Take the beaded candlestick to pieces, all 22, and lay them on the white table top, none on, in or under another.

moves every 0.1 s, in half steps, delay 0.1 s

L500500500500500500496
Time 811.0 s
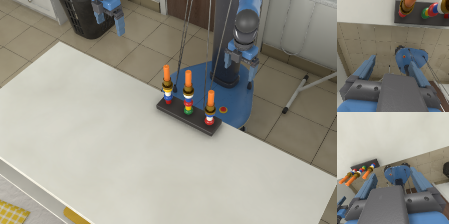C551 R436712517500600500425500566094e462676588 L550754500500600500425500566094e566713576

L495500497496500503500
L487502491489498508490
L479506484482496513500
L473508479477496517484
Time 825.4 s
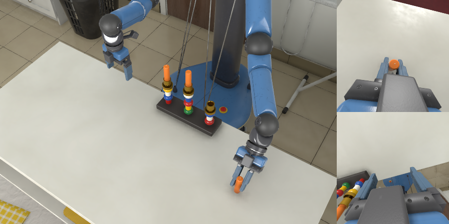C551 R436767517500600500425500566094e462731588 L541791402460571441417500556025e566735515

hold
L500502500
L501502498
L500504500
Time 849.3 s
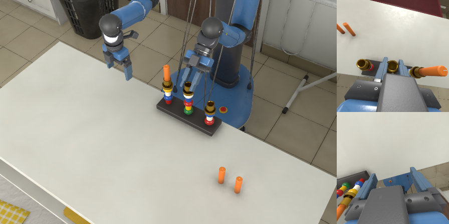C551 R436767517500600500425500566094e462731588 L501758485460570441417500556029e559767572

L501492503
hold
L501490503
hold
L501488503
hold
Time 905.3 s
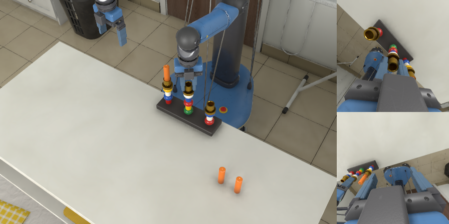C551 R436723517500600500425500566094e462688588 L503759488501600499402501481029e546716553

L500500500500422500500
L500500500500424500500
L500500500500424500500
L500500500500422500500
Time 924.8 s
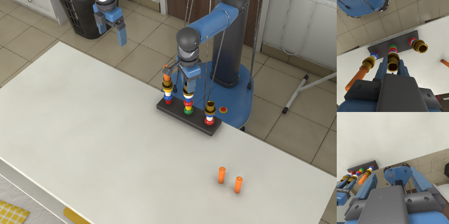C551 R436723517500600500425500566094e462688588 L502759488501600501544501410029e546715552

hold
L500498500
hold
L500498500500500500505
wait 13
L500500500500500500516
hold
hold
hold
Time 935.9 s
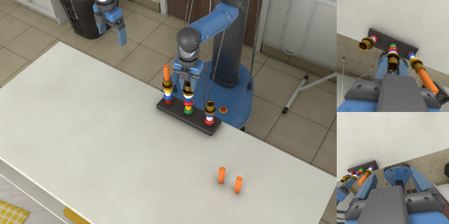C551 R436723516500600500425500566094e462688588 L503759488500600501405500533029e546716553

L500498500500472500500
L502498501500470500500
L502498501500474500500
L502498501501486498500
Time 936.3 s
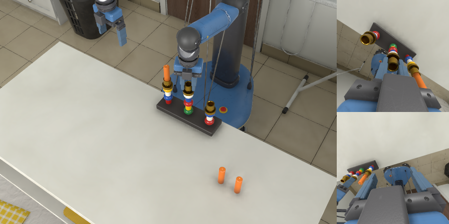C551 R436723517500600500425500566094e462688588 L503759488500600501401500511029e546716553

hold
hold
L502498501498490499500
L500498500498462499500
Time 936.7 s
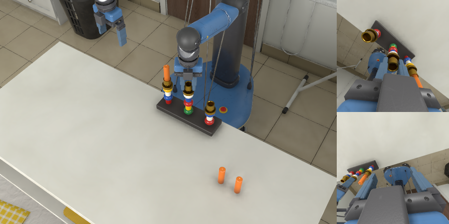C551 R436723517500600500425500566094e462688588 L503759488500600501400500506029e546716553

L500498500499438497500
L502498501499430497500
L502498501501430498500
L500498500501428498500
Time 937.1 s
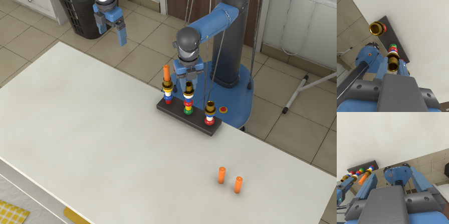C551 R436723517500600500425500566094e462688588 L502759488500600501408500461029e546716553

L500498500499428497500
L500498500499428497500
L500498500501428498500
L502498501501428498500
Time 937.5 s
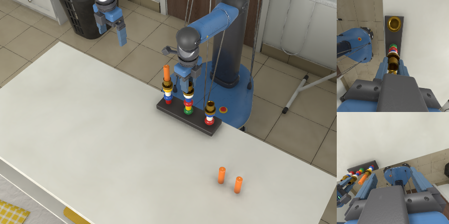C551 R436723517500600500425500566094e462688588 L502759488500600501443501418029e546715553

L502498501501428498500
L502498501501428498500
L500498500501428498500
L500498500501428498500
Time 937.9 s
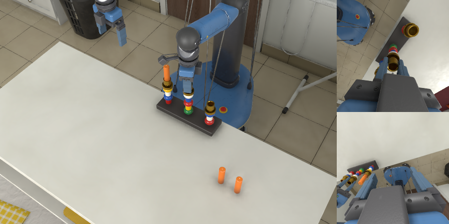C551 R436723517500600500425500566094e462688588 L502759488500600501495501400029e546715552

L500498500501428498500
L500498500501438498500
L502498501500466500500
L501498503500490500500
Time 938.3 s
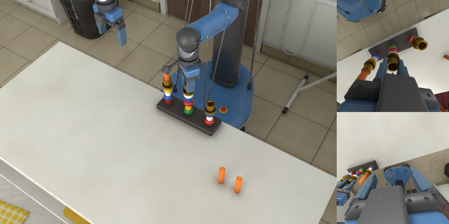C551 R436723517500600500425500566094e462688588 L502759488501600501542501409029e546715552

hold
hold
L502498501500500500500
hold
hold
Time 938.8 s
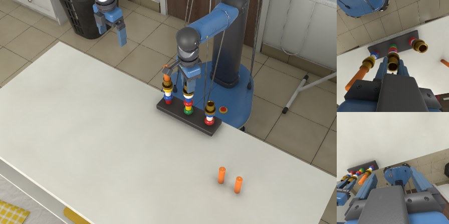C551 R436723516500600500425500566094e462688588 L502759488500600501544501410029e546715552

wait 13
L499500502
hold
hold
hold
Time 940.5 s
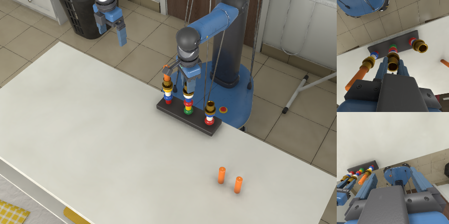C551 R436723517500600500425500566094e462688588 L502759488500600501544501410029e546715552

L500500500500500500516
hold
hold
hold
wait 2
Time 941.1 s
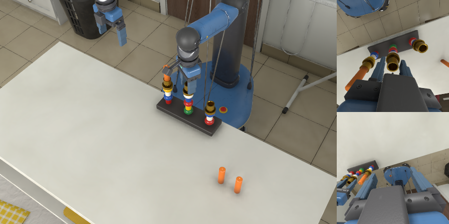C551 R436723517500600500425500566094e462688588 L502759488500600501544501410045e546715552

hold
hold
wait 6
L499498502500506500500
L499498502500528500500
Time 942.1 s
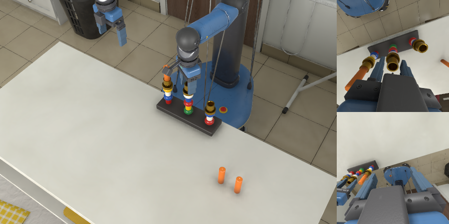C551 R436723517500600500425500566094e462688588 L502759488500600501542501409045e546715552

L502500501500550500500
L502500501500558500500
L500498500500560500500
L500498500502560501500
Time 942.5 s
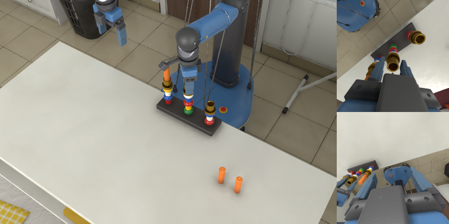C551 R436723517500600500425500566094e462688588 L502759488501600501502501400045e546715552

L501500498502560501500
L501500498499560502500
L500500500499560502500
L502500501500560500500
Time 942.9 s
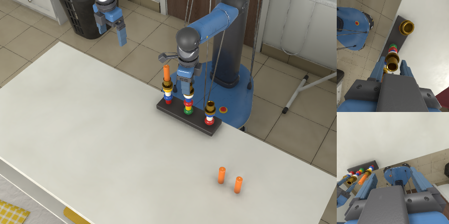C551 R436723517500600500425500566094e462688588 L502759488500600501456501410045e546715552

L502498501500558500500
L501498503500558500500
L501500503502560501500
L500500500502560501500
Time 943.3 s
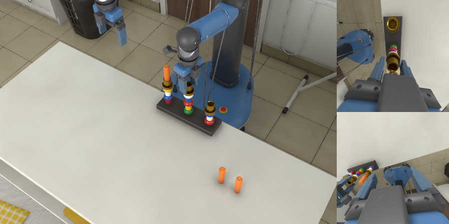C551 R436723517500600500425500566094e462688588 L503759488501600501421501439045e546715553

L501500498500560500500
L500498500500560500500
L499498502500560500500
L499498502499560502500
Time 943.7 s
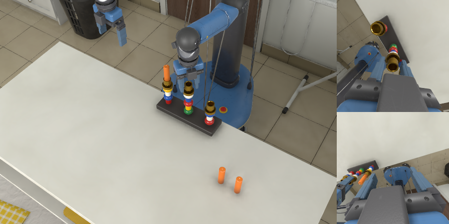C551 R436723517500600500425500566094e462688588 L503759488501600501402501481045e546715552

L500500500500558500500
L500500500500558500500
L500500500502560501500
L500500500502560501500
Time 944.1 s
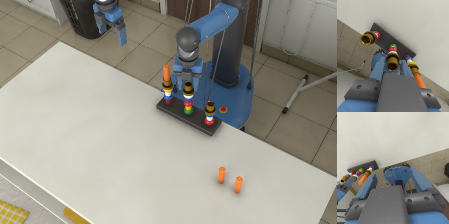C551 R436723517500600500425500566094e462688588 L502759488501600501404500527045e546715552

L500498500500560500500
L500498500500560500500
L501500503500560500500
L502500501499560502500
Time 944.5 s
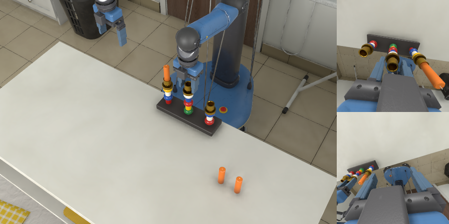C551 R436723517500600500425500566094e462688588 L502759488501600501426500568045e546715552

L500500500499560502500
L500500500500552500500
L501500503500530500500
L502498501500510500500
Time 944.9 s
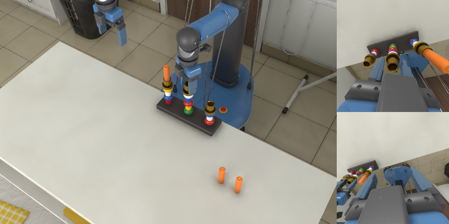C551 R436723517500600500425500566094e462688588 L503759488500600500456500590045e546716553

hold
L500500500
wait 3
L500498500500500500495
hold
hold
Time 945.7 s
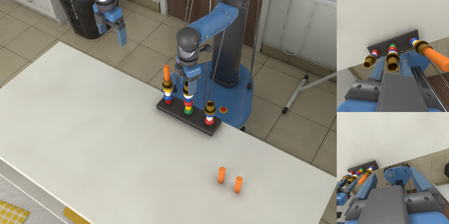C551 R436723517500600500425500566094e462688588 L503759488500600501456500590045e546715553

hold
hold
L499500502500500500495
hold
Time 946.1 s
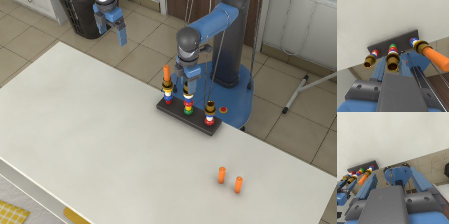C551 R436723517500600500425500566094e462688588 L502759488500600501456500590035e546715553

L500500500500500500495
hold
L500498500500500500495
hold
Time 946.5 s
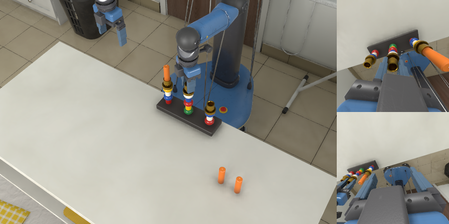C551 R436723517500600500425500566094e462688588 L502759488501600501456500590029e546715553

hold
hold
L500498500500500500505
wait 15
L500498500500492500500
L500498500500464500500
L500498500500436500500
L500498500500424500500
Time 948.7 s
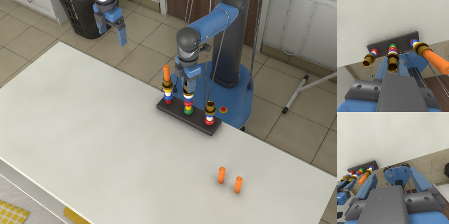C551 R436723517500600500425500566094e462688588 L502759488500600501440500580029e546715552

L500498500500422500500
L500498500501422498500
L502498501499424497500
L502498501498424499500
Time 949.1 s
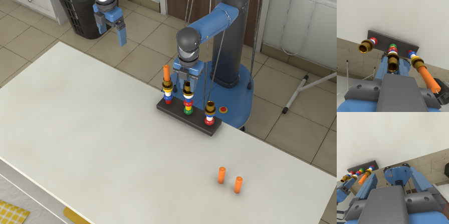C551 R436723517500600500425500566094e462688588 L502759488500600501405500532029e546715552

L502498501498422499500
L502498501499422497500
L502498501499424497500
L501498503499424497500
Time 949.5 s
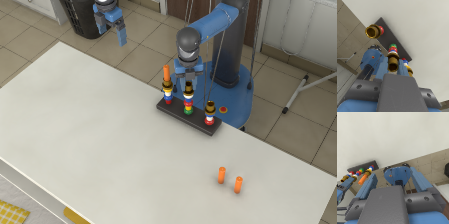C551 R436723517500600500425500566094e462688588 L503759488500600501404500473029e546716553

L501498503501422498500
L501498503501422498500
L502498501501422498500
L502498501501424498500
